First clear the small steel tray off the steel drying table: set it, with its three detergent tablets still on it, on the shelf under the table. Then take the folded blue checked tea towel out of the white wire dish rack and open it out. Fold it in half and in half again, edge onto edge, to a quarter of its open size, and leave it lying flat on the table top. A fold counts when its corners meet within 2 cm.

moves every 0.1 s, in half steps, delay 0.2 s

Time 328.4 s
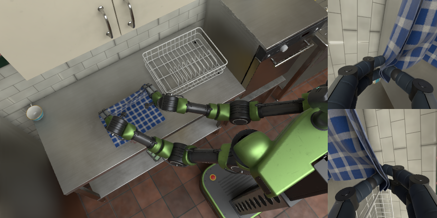C566 R470826424441524577492403524000t500496645i512507648m488503646e588805376 L414826386441544568528590467000t500508645i512496647m488496646e514828330

R514522483490504496500 L513520485494500497500
R519532476487506493500 L517530478492500494500
R520534472486508491500 L517534475492500494500
R520534472486508491500 L519534473490500493500
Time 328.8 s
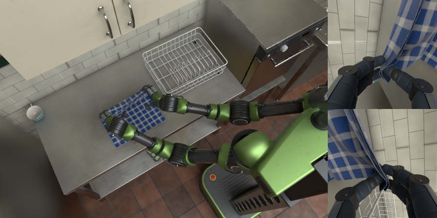C566 R471829422442528577491404528000t500496645i512507648m488503646e588805375 L415829384442546567530589465000t500508645i512496647m488496646e515828330

R519534473485506490500 L517534475490500493500
R520534475485506490500 L519534476492498494500
R520534475485506490500 L519534476492498494500
R519534476486506491500 L519534476492498494500
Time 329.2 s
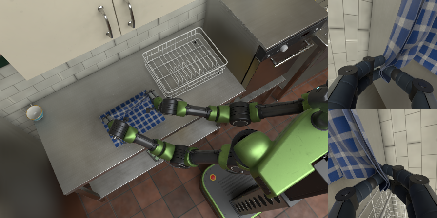C566 R474835418447537576487408536000t500496645i512507648m488503646e588805374 L418835380444552565533586460000t500508645i512496647m488496646e517830328

R517530478487506493500 L517528478492500494500
R513520485 L512518483
hold
hold
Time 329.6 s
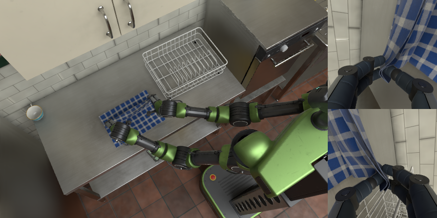C566 R476841414452546575484412544000t500496645i512507648m488503646e587804373 L420841376445557562536582457000t500508645i512496647m488496646e519832327

L503498500
hold
hold
hold
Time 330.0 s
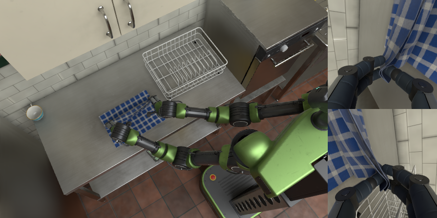C566 R477842413452547574483412545000t500496645i512507648m488503646e587804373 L421842376446557561537582456000t500508645i512496647m488496646e520833327

R510510490493500496500 L509510489494504500500
R514524480487498493500 L516524479489506503500
R520536472483498491500 L522536471484508501500
R522540471483498491500 L523540469483508500500
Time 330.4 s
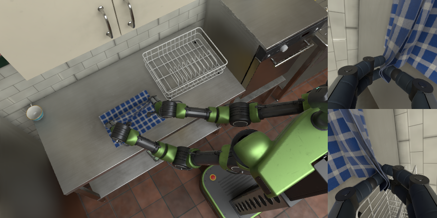C566 R477843413453549574482413546000t500496645i512507648m488503646e587804373 L421843375446558561536581454000t500508645i512496647m488496646e520833327

R522538471483498491500 L520538469484508498500
R520536472483498491500 L520538469484508498500
R520534472483498491500 L519534471486508500500
R519532473483498491500 L520532472486506500500
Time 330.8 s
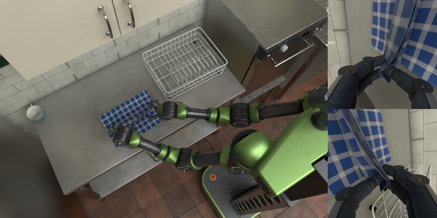C566 R480850408455558568477419554000t500496645i512507648m488503647e588806373 L424850370449564558534577445000t500508645i512496647m488496646e523835325

R520530475485500493500 L519530473487506498500
R520530475486502494500 L519530473487506498500
R520532475486502494500 L517528475490504498500
R517530475487502496500 L517528475493502498500
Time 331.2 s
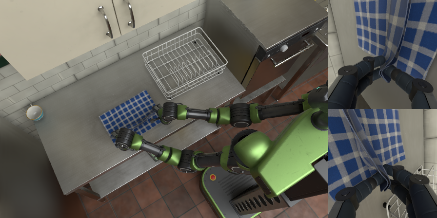C566 R483856403457566562473426561000t500496645i512507648m488503647e589806373 L427856365452568555532572438000t500508645i512496647m488496646e526837324

R514520483490502496500 L513520482496500499500
hold
hold
hold
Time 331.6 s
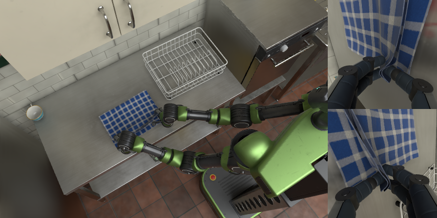C566 R485861399460571557472431566000t500496645i512507648m488503647e589808373 L429860361453571552532569435000t500508645i512496647m488496646e528839323

hold
hold
hold
R494476514507496504500 L493476515507498502500
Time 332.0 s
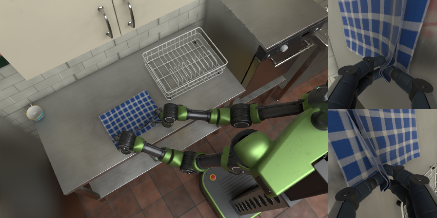C566 R485861399461572557472431567000t500496645i512507648m488503647e589807373 L429861361453571552532569435000t500508645i512496647m488496646e528839323

R483456531514494509500 L481454532514496503500
R471432551520490512500 L470430552520496506500
R467420560521490513500 L464420560520496509500
R464412566521490513500 L462414567520496509500
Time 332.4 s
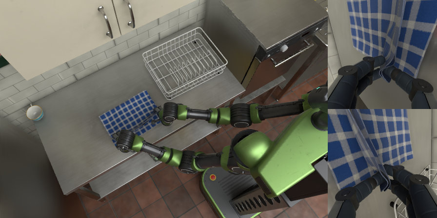C566 R483857402457568559472428563000t500496645i512507648m488503647e589807373 L427856364452568555532572438000t500508645i512496647m488496646e527838323

R462410567522492514500 L462412567521496507500
R462412567522490514500 L462410567524494507500
R462412567522490517500 L461410566524494507500
R465412567522490517500 L460410567524496510500
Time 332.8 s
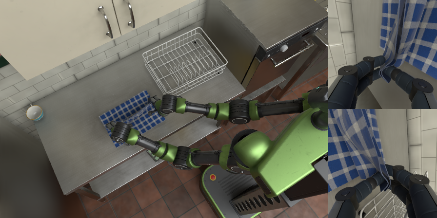C566 R476843414449557564474418552000t500496645i512507648m488503647e587803376 L420842376448559561530580448000t500508645i512496647m488496646e520833327

R465412565521490519500 L461412566522498512500
R470422558521492516500 L467424558520498512500
R474436551520492514500 L473436549517496509500
R475452544517492514500 L475450546514496506500
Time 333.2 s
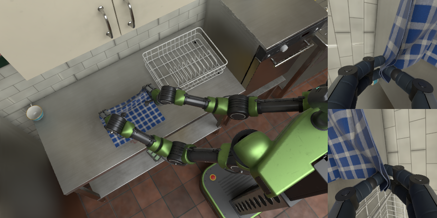C566 R469828425440543567480410540000t500496645i512507648m488503647e585798380 L413828387443548567527588460000t500508645i512496647m488496646e513827331

R478462544514492514500 L475460544511496506500
R483480537510494513500 L480480537
R490500524507496510500 L488498525504498501500
R504522499501502501500 L504522499500498497500
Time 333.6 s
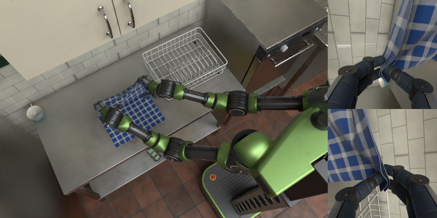C566 R464820433434532568486406530000t500496645i512507648m488503647e584794383 L408819396440540569525591468000t500508645i512496647m488496646e509822335

R519536473497508494500 L520536472496500493500
R530546454494512489500 L530546454493500490500
R536550445492514489500 L535548447490500490500
R537550447490516487500 L536550448489500491500
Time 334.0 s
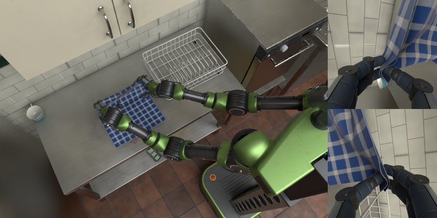C566 R464824433435531569487405530000t500496645i512507648m488503647e584794384 L408823395440542568527591468000t500508645i512496647m488496646e509821335

R537550450490516490500 L536552448487500490500
R535552450490516490500 L537552450487500490500
R535550450490516493500 L535550450487498490500
R532546452490516496500 L533546451489498491500
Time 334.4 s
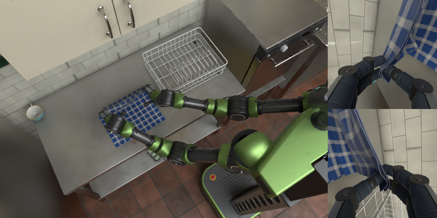C566 R470833424443539573483408536000t500496645i512507648m488503647e584798379 L414833386443550566532587462000t500508645i512496647m488496646e513827332

R530540459492514497500 L529538458490498493500
R522526473493510498500 L520524472493500496500
hold
L506502497
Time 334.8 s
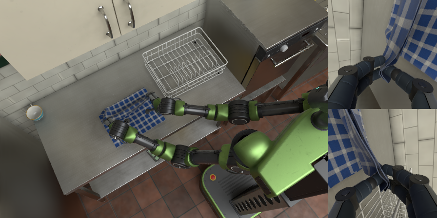C566 R475841417451544575484411542000t500496645i512507648m488503646e586801375 L419841379445556562536583457000t500508645i512496647m488496646e518831328

hold
hold
hold
hold
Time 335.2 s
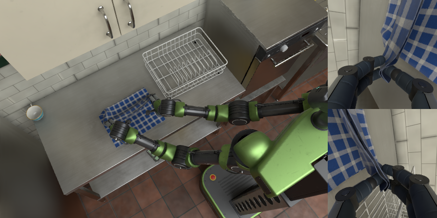C566 R475842416452546575484412544000t500496645i512507648m488503646e586802374 L420842378446557561537582456000t500508645i512496647m488496646e519832328

R500482506506498503500 L497482506503500503500
R496466513511494506500 L493466513507500504500
R493452518515492510500 L490452521511500509500
R491446523518492513500 L490448524511502509500
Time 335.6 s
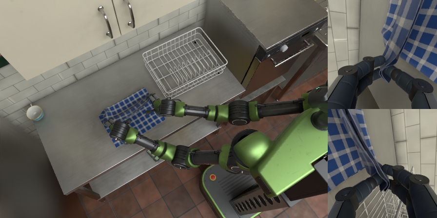C566 R475841416452544575485411543000t500496645i512507648m488503646e586802374 L419841378445557562536582456000t500508645i512496647m488496646e518832328

R491446523518492513500 L490446524513502510500
R490444524520492512500 L488444522513502510500
R491450520518492510500 L488450520511500509500
R493456518517494509500 L491456517510500507500
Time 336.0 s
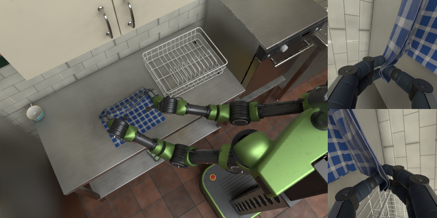C566 R472832420445533577489406533000t500496645i512507648m488503646e587804375 L417832382443550566532587462000t500508645i512496647m488496646e516830329

R497472511 L494470511507500504500
hold
R503494500
L504498499
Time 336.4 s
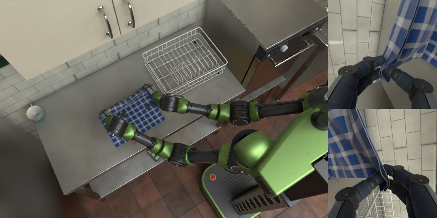C566 R471826423441525577492403525000t500496645i512507648m488503646e588805375 L415826385441544568528590466000t500508645i512496647m488496646e514828330

hold
hold
hold
hold
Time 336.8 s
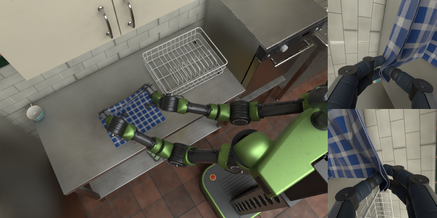C566 R471825423441524577492403524000t500496645i512507648m488503646e588805375 L415826385441544568528590467000t500508645i512496647m488496646e514828330

hold
hold
hold
R511502489497500500500 L510502490499500499500
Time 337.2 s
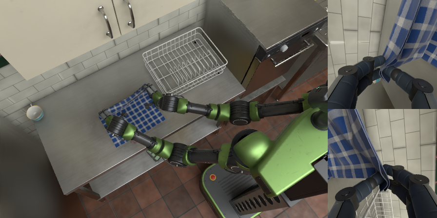C566 R471825423441524577492403524000t500496645i512507648m488503646e588805375 L415826385441544568528590467000t500508645i512496647m488496646e514828330

R516506479494504497500 L514506480497500497500
R520512472492506494500 L519512473496500496500
R519514471490510493500 L519514473
R516520476490508493500 L517520478494500497500
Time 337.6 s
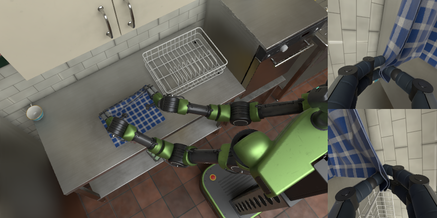C566 R472826421442526577491404526000t500496645i512507648m488503646e588806375 L416827384442545568529589466000t500508645i512496647m488496646e515828329

R513524482490508493500 L514526483493500496500
R511530489489504494500 L511530486492500494500
R510536490489502494500 L510534487490498493500
R510538490487502496500 L510536487490498493500
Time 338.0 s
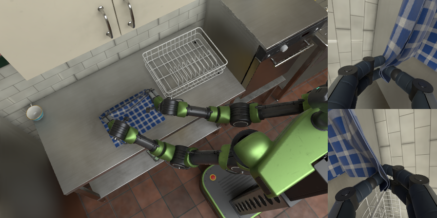C566 R474830417447533578489406532000t500496645i512507648m488503646e588805373 L418831380443549566531587463000t500508645i512496647m488496646e517830328

R511538489489504494500 L510536487490498496500
R511536489487504493500 L510536487490500496500
R510534490487504493500 L509534489492500494500
R507524493 L507522493
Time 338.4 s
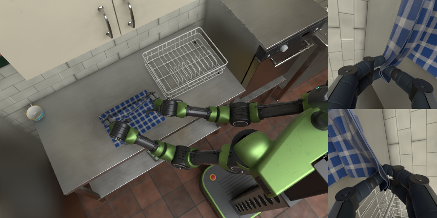C566 R475837416450540576486409539000t500496645i512507648m488503646e587805373 L419837378444554563535584458000t500508645i512496647m488496646e518831328

L504510496
hold
hold
hold
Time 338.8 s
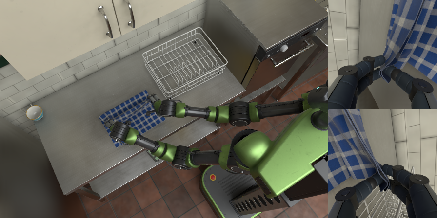C566 R476842415452545575484411543000t500496645i512507648m488503646e587803373 L420841377446557561537582456000t500508645i512496647m488496646e519832327

hold
hold
R510510490493500496500 L509512489493504501500
R516524479487498493500 L516526479487508501500
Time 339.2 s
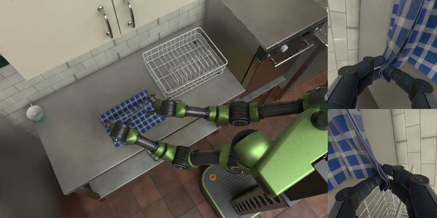C566 R476842415452545575484411544000t500496645i512507648m488503646e587803373 L420841377446557561537582456000t500508645i512496647m488496646e519832327

R520536472485498490500 L522538471484510501500
R523540469485498490500 L523540469484508501500
R522540471483498491500 L522540468486508500500
R522540471482500490500 L520538469486506500500
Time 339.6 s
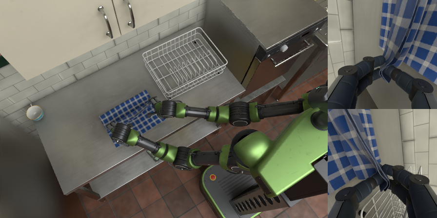C566 R478846412453552571480415549000t500496645i512507648m488503647e587804373 L422846373448561560535579449000t500508645i512496647m488496646e520833327

R520536472482500490500 L520536469486506500500
R520534475483500491500 L520534472487506498500
R519532476483500491500 L520532472487506498500
R519534476483500494500 L519532473487506498500
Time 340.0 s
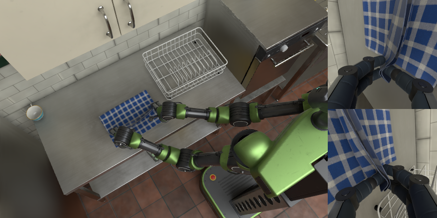C566 R481853407456562565475422557000t500496645i512507648m488503647e587805373 L425853368450566556533574442000t500508645i512496647m488496646e524836325

R519532476483502494500 L519530473490504498500
R519530476486502494500 L517528475493502498500
R514518483 L513520482496500499500
R510508490496500499500
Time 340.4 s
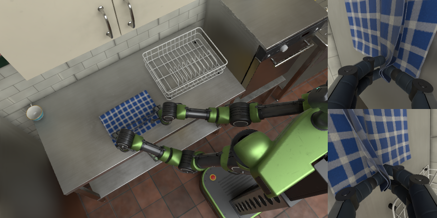C566 R483859402459569559473429564000t500496645i512507648m488503647e588805373 L428859364453570553531570436000t500508645i512496647m488496646e527838324

hold
hold
hold
R504496496494500497500 L504496496497500500500
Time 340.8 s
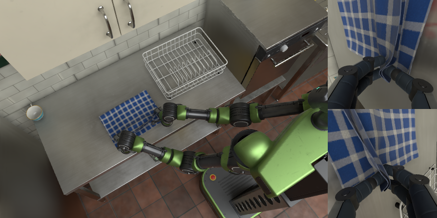C566 R484861401460572557472431566000t500496645i512507648m488503647e588806373 L429861362453571552532569435000t500508645i512496647m488496646e528839323

R507496490489500494500 L506494494496500499500
R511494486483498491500 L507492490494500497500
R514496486483498491500 L507492490494500497500
R513498487483498491500 L507492490494498497500
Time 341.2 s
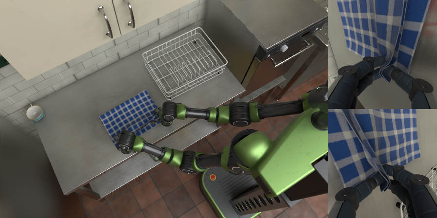C566 R485861400462574555470434569000t500496645i512507648m488503647e588805374 L429861361454572551532568434000t500508645i512496647m488496646e528839323

R510498487483498491500 L506494492
L506494494497500497500
L503496497499500499500
hold
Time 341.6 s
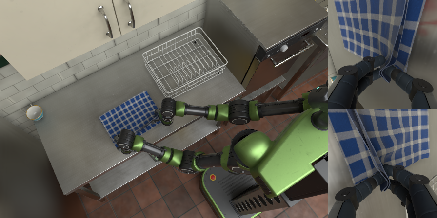C566 R486861398465581546466443575000t500496645i512507648m488503647e586802375 L430860360454574549534565432000t500508645i512496647m488496646e528838323

hold
hold
Rt500517490i500483492m500485492 Lt500481490i500515492m500513493
Rt500505495i500494495m500496496 Lt500492495i500504496m500503497
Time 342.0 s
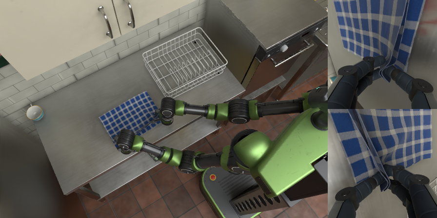C566 R486861397466582545465444575000t500496645i512507648m488503647e586801376 L430860360455575549534565432000t500508645i512496647m488496646e527838323

Rt500491500i500505498m500509499 Lt500505500i500491499m500492500
Rt500486501i500510499m500514500 Lt500510501i500487500m500488501
Rt500485501i500511500m500513500 Lt500512501i500487500m500488500
Rt500491501i500507501m500508501 Lt500507501i500493501m500493501
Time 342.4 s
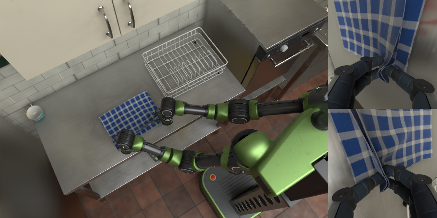C566 R486861397466582545465444575000t500492644i512509646m488508646e586801376 L430860360455575549534565432001t500510644i512492646m488492646e527838323

Rt500497500m500503500 Lt500502500m500497500
Rt500501500i500500501
Rm500499500
Ri500499500
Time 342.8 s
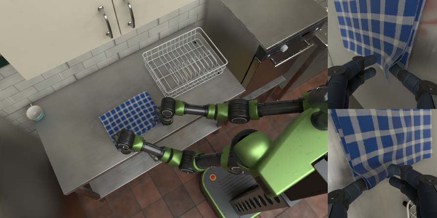C566 R486861397466582545465444575020t500481645i512518647m488518646e586801376 L430860360455575549534565432019t500519646i512482647m488483647e527838323

hold
hold
R511496489 L510496487501500501500
R520494478500500503500 L516496476
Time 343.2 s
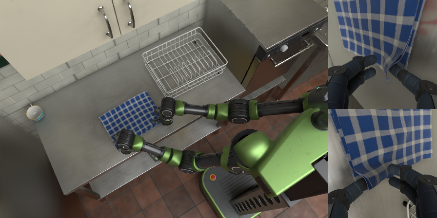C566 R486861397466582545465444575018t500482645i512517647m488517646e586801376 L430860360455575549534565432019t500518646i512482647m488483647e527838323

R524494468 L520494466
R527494465501498504500 L522492465503498503500
R526494466503498506500 L522494465506498503500
R527496468504496507500 L520496466507496502500
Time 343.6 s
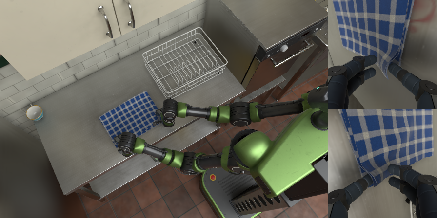C566 R489861394465582545466444575018t500482645i512517647m488517646e588806374 L432859356454574549534565432019t500518646i512482647m488483647e529839322

R526494469504496510500 L517494466508494500500
R529492469506494511500 L515492466510494502500
R530490474508492514500 L510488465513492502500
R534488475513492516500 L505486462513490502500
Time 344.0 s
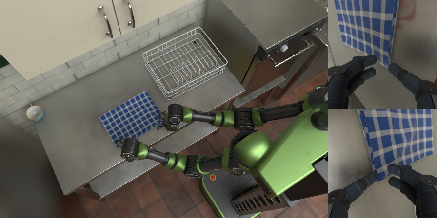C566 R492860388460579546467441574018t500482645i512517647m488517646e594815371 L435859350453572551535568436019t500518646i512482647m488483647e533842319

R546480472514492517500 L496480453514484503500
R558472468515492516500 L491474442513480504500
R568466467517490514500 L488468433517476506500
R571464467518490516500 L487468432518476504500
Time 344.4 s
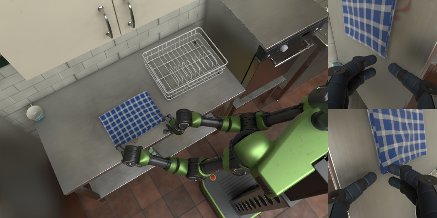C566 R498858384451572549469433568018t500482645i512517647m488517646e603825368 L435856344448567553538574444019t500518646i512482647m488483647e535843316

R561468471517488517500 L489472440521478505500
R548476478515488519500 L491478453520480503500
R530486488511490514500 L496486473
hold
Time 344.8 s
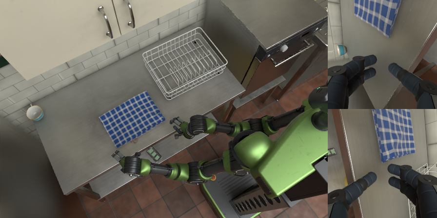C566 R509852379441562552472424559018t500482645i512517647m488517646e616835365 L432851333439560552543580458019t500518646i512482647m488483647e535843311

L501496496503498500500
L501498499
hold
hold
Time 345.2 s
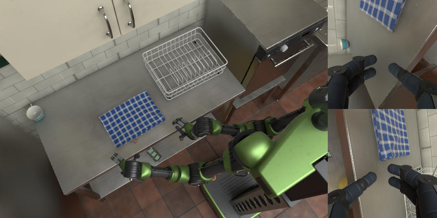C566 R511851378436557552474421555018t500482645i512517647m488517646e621839364 L432850331437557552544582463019t500518646i512482647m488483647e536843310

R517500495506490509500t500491500i500509500m500509500 L502488476504494507500t500508500i500492500m500492500
R533504491511478514500t500483500i500517500m500517500 L499476453507490513500t500517500i500484500m500483500
R551510486517468520500t500481500i500519500m500520500 L495466432512484519500t500519500i500481500m500481500
R561510485518466519500m500514500 L494460425514482520500
